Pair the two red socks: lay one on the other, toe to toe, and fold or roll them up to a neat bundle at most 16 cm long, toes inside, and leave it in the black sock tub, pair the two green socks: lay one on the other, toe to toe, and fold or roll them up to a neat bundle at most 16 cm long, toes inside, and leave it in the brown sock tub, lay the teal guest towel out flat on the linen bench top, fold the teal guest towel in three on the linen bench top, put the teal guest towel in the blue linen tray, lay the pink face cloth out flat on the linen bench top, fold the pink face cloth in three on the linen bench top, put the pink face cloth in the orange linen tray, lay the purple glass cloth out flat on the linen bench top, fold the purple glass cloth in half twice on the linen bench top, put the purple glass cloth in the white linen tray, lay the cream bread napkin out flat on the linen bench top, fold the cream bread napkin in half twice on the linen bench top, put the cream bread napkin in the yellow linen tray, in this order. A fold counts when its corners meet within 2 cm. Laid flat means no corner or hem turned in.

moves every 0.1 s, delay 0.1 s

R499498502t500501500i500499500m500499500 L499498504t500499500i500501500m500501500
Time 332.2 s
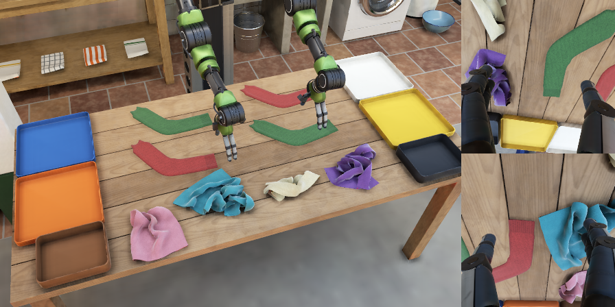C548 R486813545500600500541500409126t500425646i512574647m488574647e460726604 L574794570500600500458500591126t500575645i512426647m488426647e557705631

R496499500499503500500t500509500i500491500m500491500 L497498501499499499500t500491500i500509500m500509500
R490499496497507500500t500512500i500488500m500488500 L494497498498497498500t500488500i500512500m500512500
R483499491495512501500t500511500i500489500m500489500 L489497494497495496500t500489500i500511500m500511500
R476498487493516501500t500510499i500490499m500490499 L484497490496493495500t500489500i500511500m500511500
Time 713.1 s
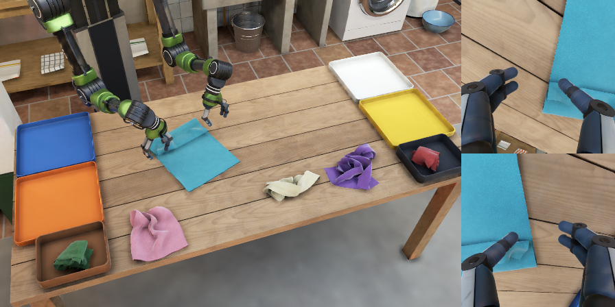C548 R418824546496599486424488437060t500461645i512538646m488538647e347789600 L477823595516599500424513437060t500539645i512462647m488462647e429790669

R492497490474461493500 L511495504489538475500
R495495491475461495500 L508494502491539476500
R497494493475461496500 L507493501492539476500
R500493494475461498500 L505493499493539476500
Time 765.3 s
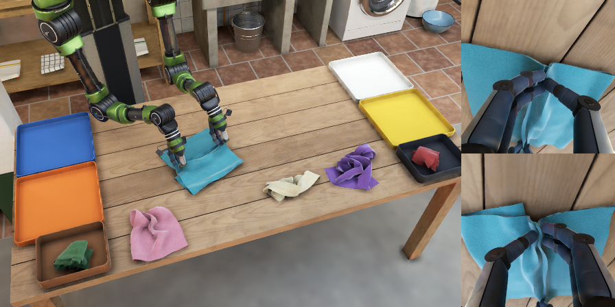C548 R439838542502600499438502578004t500491645i512513647m488512647e357810599 L480837574504600496569495428000t500515643i512502644m488505644e429811661

R502489497 L503489497t500502502i500497502m500495502
Lt500500502
Lt500499502i500493502m500492502
Lt500497501
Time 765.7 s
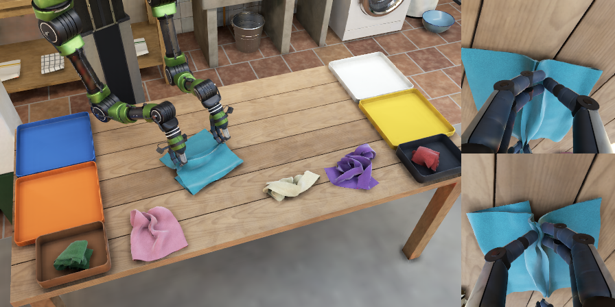C548 R440834540502600498438502578004t500491645i512513647m488512647e359809597 L481833573504600496569495428000t500516645i512501645m488502645e430811659

Lt500495500
Lt500495500
Lt500495500
L498501501t500506500i500488500m500487500
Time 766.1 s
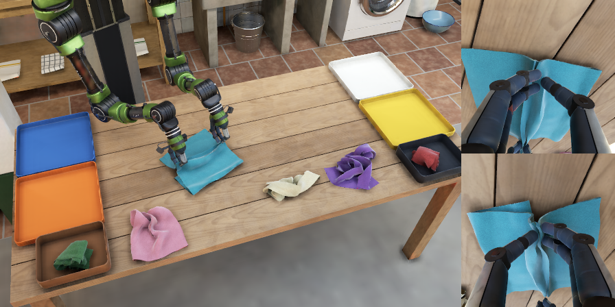C548 R440833540502600498438502578004t500491645i512513647m488512647e359809597 L481832573504600496569495428000t500512646i512496646m488497647e430810658

L497503501t500515500i500480500m500479500
L496507502501500501500t500521500i500476500m500475500
L495511502502500502500i500482500
L496514502
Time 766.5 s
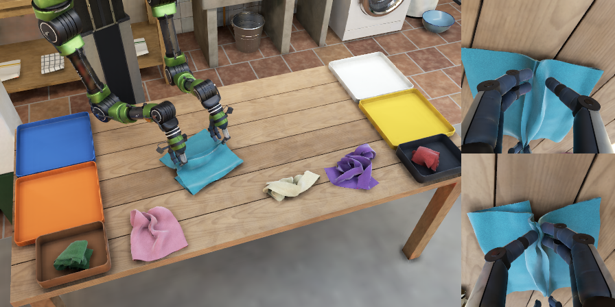C548 R440833540502600498438502578004t500491645i512513647m488512647e359809597 L481833573503600497569495428026t500523646i512480646m488479647e430811659

L497516501
L498516501
L499516501
L499514501
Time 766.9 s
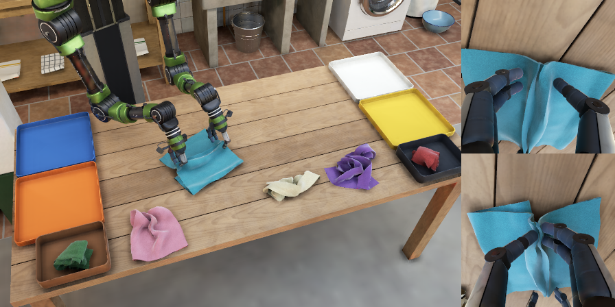C548 R440833540501600498438502578004t500491645i512513647m488512647e359809597 L480838573502600498569498428045t500532646i512470646m488470647e429811660

L499511500
L499507500
L499504500
hold
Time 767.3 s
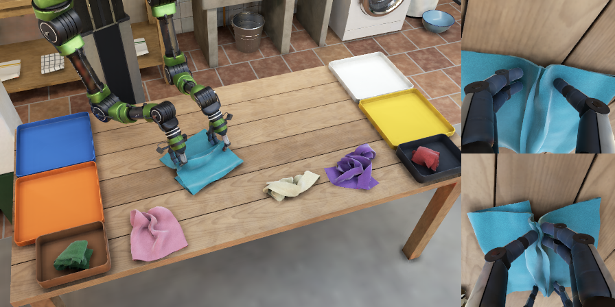C548 R440833540502600498438502578004t500491645i512513647m488512647e359809597 L480842573502600498569498428045t500532646i512470646m488470647e429811661

hold
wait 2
Lt500495500i500504500m500504500
Lm500505500
Lt500495500i500505500m500505500
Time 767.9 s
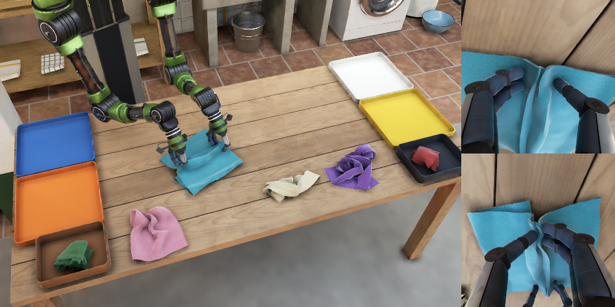C548 R440833540501600498438502578004t500491645i512513647m488512647e359809597 L480843573502600498569497428041t500530646i512471646m488471647e429811661

Lt500494500i500505500m500505500
Lt500494500m500505500
Lt500494500i500504500m500505500
Lt500494500i500504500m500505500
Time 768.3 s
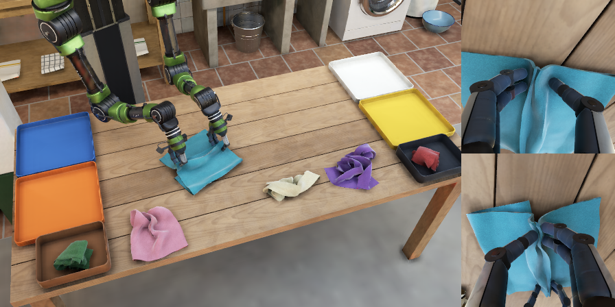C548 R440833540502600498438502578004t500491645i512513647m488512647e359809597 L479843573502600498569497428030t500523646i512476646m488477647e429811661

Lt500494500i500504500m500505500
Lt500494500i500504500m500505500
Lt500494499i500505500m500505500
Lt500493499i500505500m500506499
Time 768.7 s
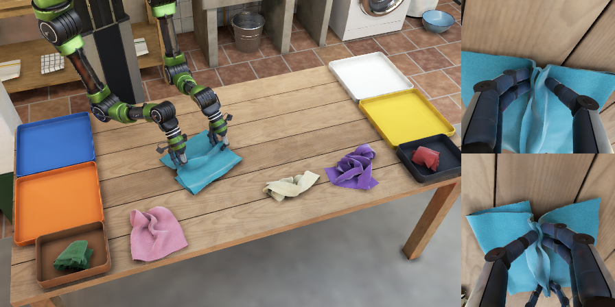C548 R440833540502600498438502578004t500491645i512513647m488512647e359809597 L479843573502600498569497428020t500518646i512480646m488481647e429811661

Lt500493499i500505500m500506499
L500500501i500505500m500506500
Lt500499500i500506500m500506500
Lt500499499m500507499
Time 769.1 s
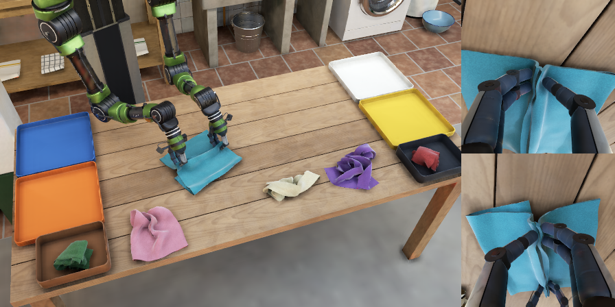C548 R440833540502600498438502578004t500491645i512513647m488512647e359809597 L480843573502600498569497428014t500515646i512484647m488484648e429811661

Li500507499m500508499
Li500507499m500508499
Li500507499m500503499
Lt500497499i500507499
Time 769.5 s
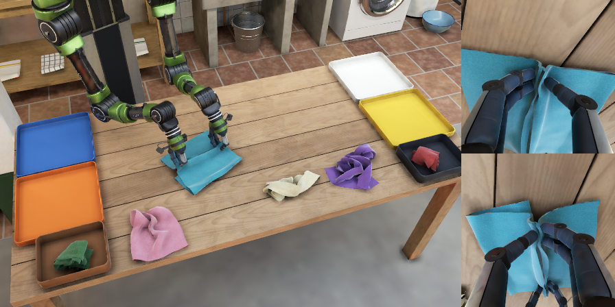C548 R440833540502600498438502578004t500491645i512513647m488512647e359809597 L480843573502600498569498428012t500517646i512488648m488488648e429811661

Lt500497499i500507499
Li500508499
Lt500496498i500504498m500504498
Lt500492497i500506497m500506498
R500499500 L500499500t500489496i500508496m500508497
R501499498500501500500 L501493499
R502498496501502501500 L503485497
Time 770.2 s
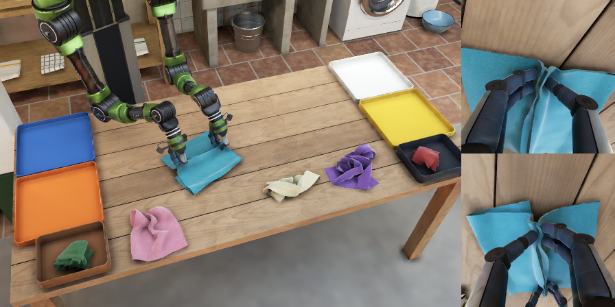C548 R440833540502600498438502578004t500491645i512513647m488512647e359809597 L480843573502600498569498428009t500516646i512491647m488489647e429811661

R505495492501503501500 L506475494501500501500
R507492489501504501500 L509467490
R510488486 L511463487
R512484483501503500500 L513463484
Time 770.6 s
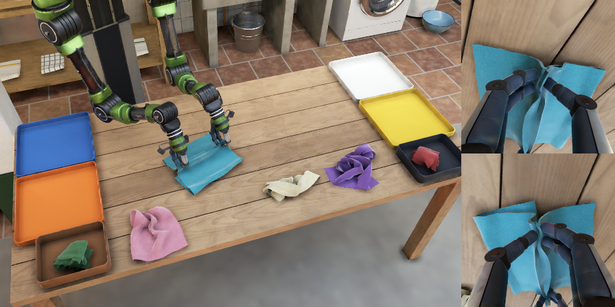C548 R442832537500600500440501580004t500491645i512513647m488512647e362807595 L482835571501600499569499428007t500515645i512492647m488490646e431810657

R514478481 L515464482
R515473480500501500500 L516466481
R516470479 L517468480
R516468478 L517470479
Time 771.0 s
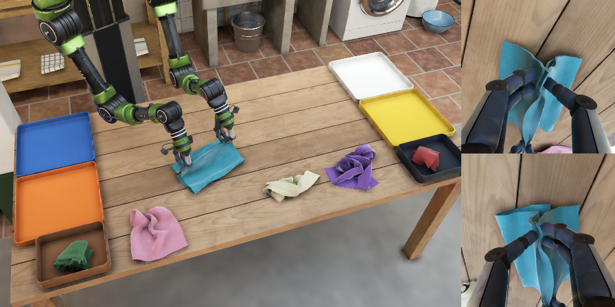C548 R447825531500600500442500581004t500491645i512513647m488512647e368803590 L487824565501600499569499428007t500515645i512492647m488490646e436806648

R517467478 L517470479
R517467477 L518469478
R518468477 L518469477
R518469477 L518469477
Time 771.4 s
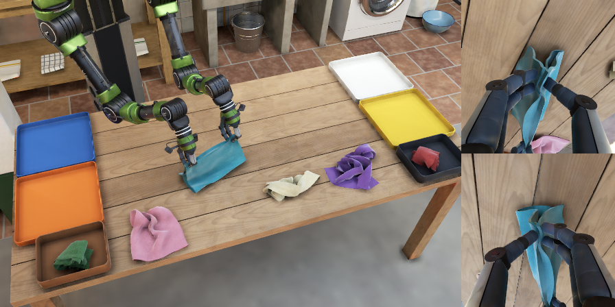C548 R452815524500600500442500581004t500491645i512513647m488512647e376797584 L493815558501600499569499428007t500515645i512492647m488490646e442800639

R517471479 L517471478
R516473480 L516473480
R513478484 L513477483
R510482488 L510482487
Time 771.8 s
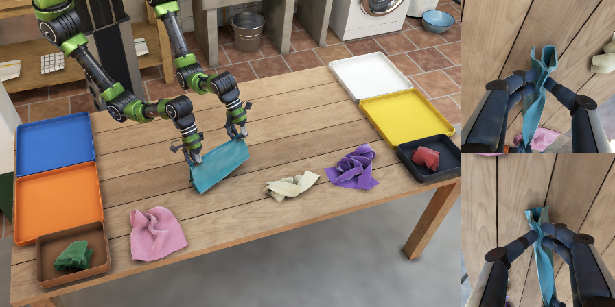C548 R458806517500600500442500581004t500491645i512513647m488512647e384789577 L499806550501600499569499428007t500515645i512492647m488490646e448793630

R506489493 L506488492
hold
hold
hold
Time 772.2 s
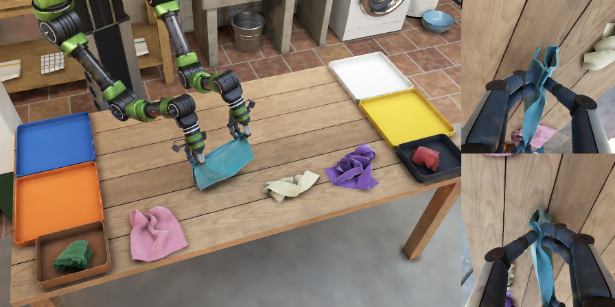C548 R461803514500600500442500581004t500491645i512513647m488512647e387785574 L501802548501600499569499428007t500515645i512492647m488490646e450789627

hold
hold
hold
hold
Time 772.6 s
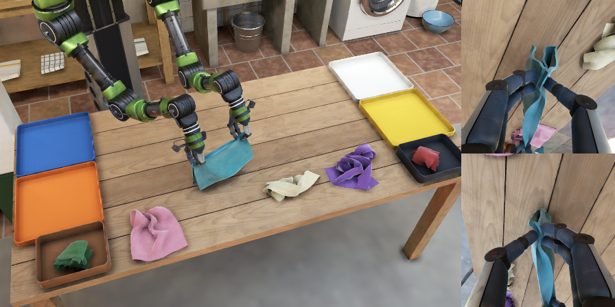C548 R461803514500600500442500581004t500491645i512513647m488512647e387785574 L501802548501600499569499428007t500515645i512492647m488490646e450789626

hold
hold
hold
hold
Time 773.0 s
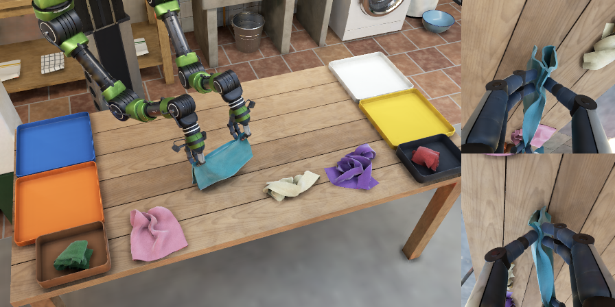C548 R461803514500600500442500581004t500491645i512513647m488512647e387785574 L501802548501600499569499428007t500515645i512492647m488490646e450789626

hold
hold
hold
hold
hold
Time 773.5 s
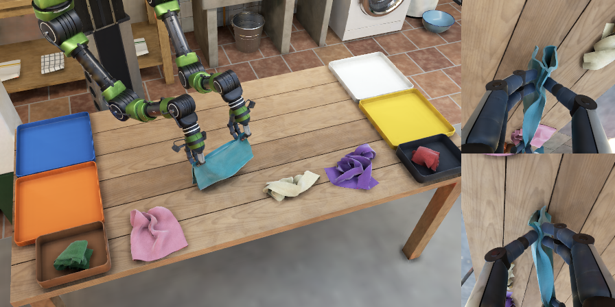C548 R461803514500600500442500581004t500491645i512513647m488512647e387785574 L501802548501600499569499428007t500515645i512492647m488490646e450789627

hold
hold
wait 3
L499496501t500493497i500506497m500504498
L499493501t500502499i500495499m500495500
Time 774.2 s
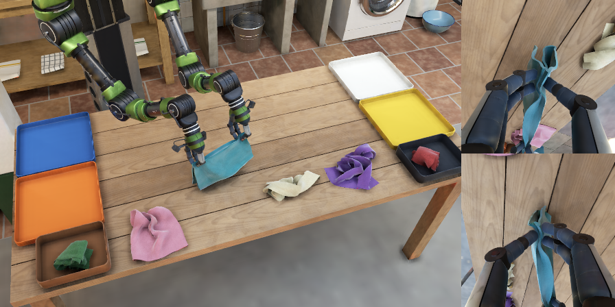C548 R461803514500600500442500581004t500491645i512513647m488512647e387785574 L501802548501600499569499428007t500515645i512492647m488490646e450789626

L499491501t500516500i500479500m500480501
L499491501t500523500i500473500m500474500
L499493501t500521500i500476500m500478500
Lt500512500
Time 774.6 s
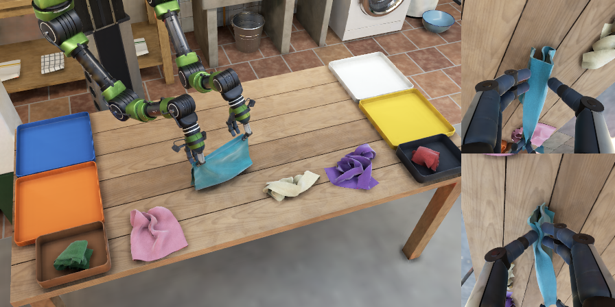C548 R461803514500600500442500581004t500491645i512513647m488512647e387785574 L501800548501600499569499428035t500527645i512476647m488475647e451788626

Lt500504500
Li500498500
hold
hold
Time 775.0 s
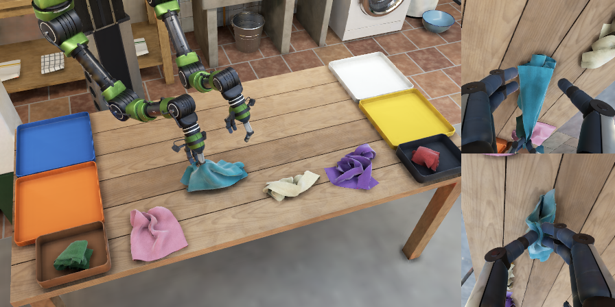C548 R461803514500600500442500581004t500491645i512513647m488512647e387785574 L501799548501600499569499428059t500539645i512462647m488463646e451788626

hold
hold
hold
hold
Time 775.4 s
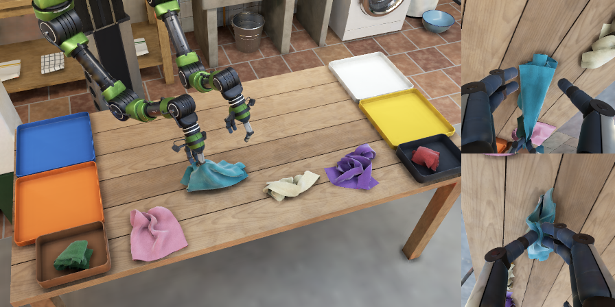C548 R461803514500600500442500581004t500491645i512513647m488512647e387785574 L501799548501600499569499428059t500539645i512462647m488463646e451788626

R497497499500501500500 L501499506498497498500
R495496498500502500500 L502499511496493497500
R493495497500504500500 L504499518493488495500
R491495496500504500500 L505499523490485493500
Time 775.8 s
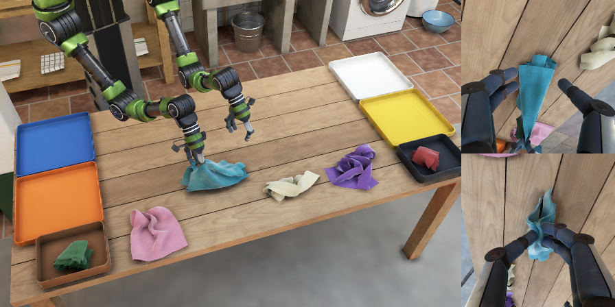C548 R460803514500600500443500582004t500491645i512513647m488512647e387785574 L501799549502600498571497430059t500539645i512462647m488463646e450789627

R491495496500505500500 L504499526488483492500
R491495496500505500500 L503500527487483492500
R491494497500505500500 L501502527486482493500
R491494497500506500500 L499505528486482494500
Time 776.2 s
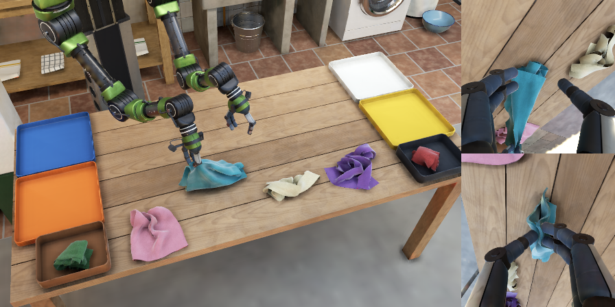C548 R458801512500600500447500585004t500491645i512513647m488512647e386785574 L503799556511598487581483444059t500539645i512462647m488463646e446796635

R492494499500506500500 L496510528485482496500
R492495500500506500500 L493516529485483497500
R493496502500506500500 L491522528484484498500
R494496502500506500500 L489525528483484499500
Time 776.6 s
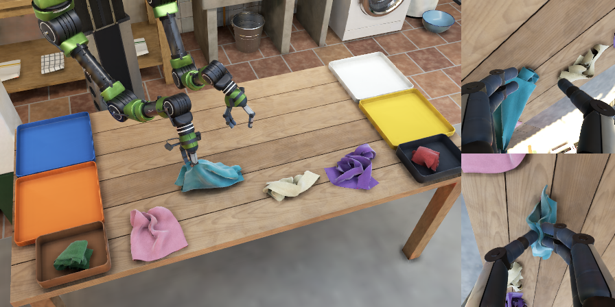C548 R455800512500600500452500588004t500491645i512513647m488512647e386785573 L502802564520594474589471465059t500539645i512462647m488463646e439804646

R496496504500505500500 L487524527482485500500
R497496505500505500500 L486522526481486500500
R498497506500505500500 L484519524480488501500
R499497508500505500500 L482517522479490501500
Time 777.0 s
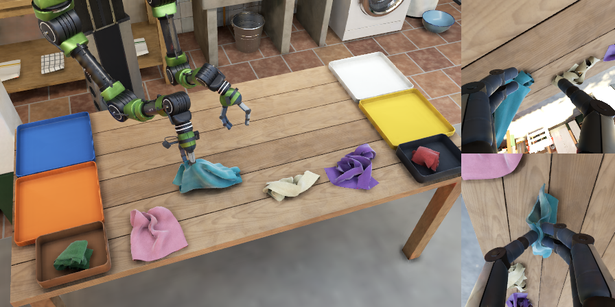C548 R454799512500600500458500591004t500491645i512512647m488512647e386785574 L499810573527588460593466487059t500539645i512462647m488463646e430811662

R501497509500505500500 L479515520478491502500
R502498510500504500500 L477514519478493502500
R504498512500504500500 L475513517477495504500
R504499513500504500500 L473513516477496505500
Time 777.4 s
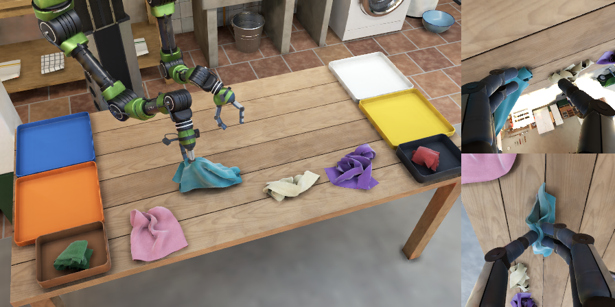C548 R454798515500600500463500593004t500491645i512512647m488512647e387785575 L493815579531576443594466506059t500539645i512462647m488463646e421814678

R505499513 L471512515477498507500
R505499514500503500500 L468512514478499508500
R506499514500503500500 L466511514479500509500
R506499514 L466511513480501510500
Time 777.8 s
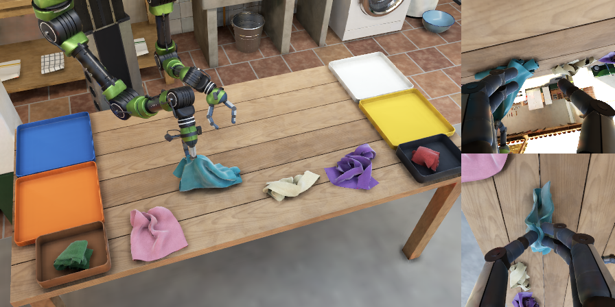C548 R456798519500600500466500594004t500491645i512512647m488512647e388786577 L484819583529562427595475516059t500539645i512462647m488463646e412814694

R505500512500502500500 L470510511483501510500
R504500510 L477508509487501508500
R502500507 L485504505492501506500
L492502503
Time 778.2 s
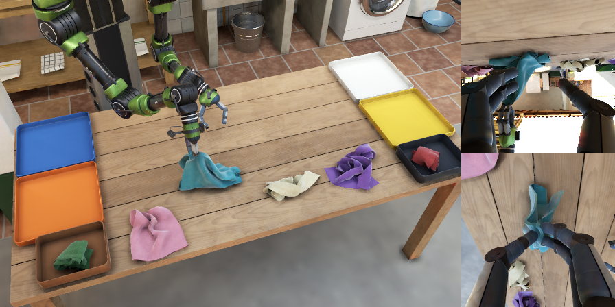C548 R458798523500600500468500595004t500491645i512512647m488512647e389786579 L475822586523549416597489520059t500539645i512462647m488463646e406811706

hold
hold
hold
R499499500
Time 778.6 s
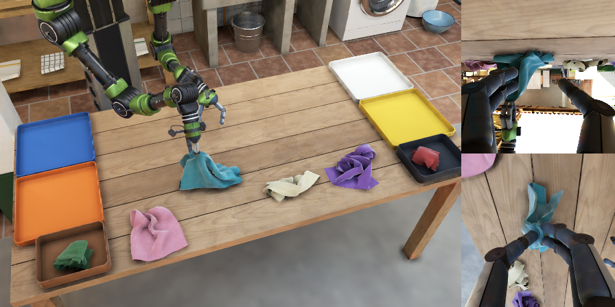C548 R458799524500600500469500595004t500491645i512512647m488512647e389786579 L473823587521546414598492519059t500539645i512462647m488463646e405810708

hold
hold
hold
L499499500
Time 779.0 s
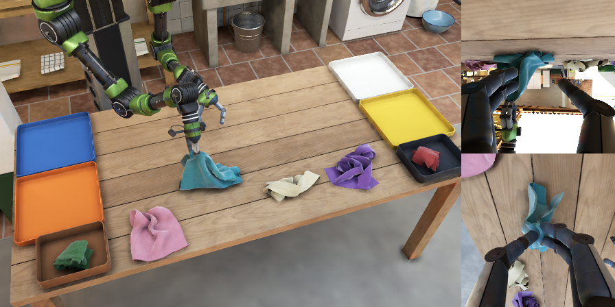C548 R458799524500600500469500595004t500491645i512512647m488512647e389786579 L473823587521546414598492519059t500539645i512462647m488463646e405810708

R499496501e500497500 L499496500e500497499
R499491501e500492500 L499491500e500492499
R499485501e500485500 L499485500e500486499
R499478501e500479500 L499479501e500479499
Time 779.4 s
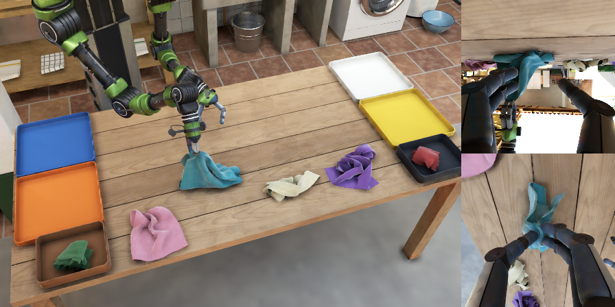C548 R458798524500600500469500595004t500491645i512512647m488512647e389785579 L473822587521547414598492519059t500539645i512462647m488463646e405809708

R499472500e501474499 L499472501e500475499
R499466500e502470499 L499467501e501473499
R499466500e502470499 L499466501e501472499
R499468501e501470499 L499468500e501472499
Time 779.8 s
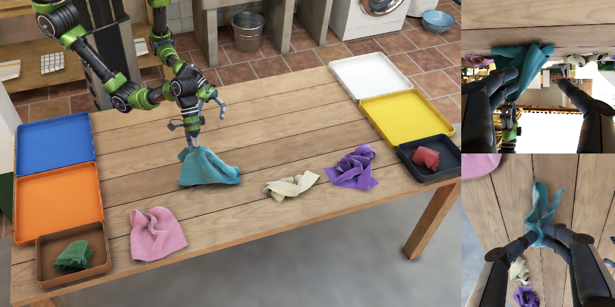C548 R458790524500600500469500595004t500491645i512512647m488512647e389778579 L473814587521546414598492519059t500539645i512462647m488463646e405802708

R499469501e501470499 L499469500e501472499
R499471501e500471500 L499471500e501472499
R499470500e500471500 L499471500e500472499
R498470500e500471500 L499471501e500472499
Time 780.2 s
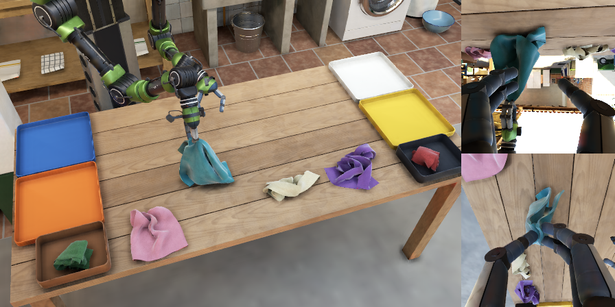C548 R458780524500600500469500595004t500491645i512512647m488512647e389768579 L473804587521546414598492519059t500539645i512462647m488463646e405793708

R498471500e500472500 L499471501e500472499
R498471501e500472500 L499471501e500472499
R499471501e500471500 L499471500e500472499
R499470501e501471500 L499470500e501472499
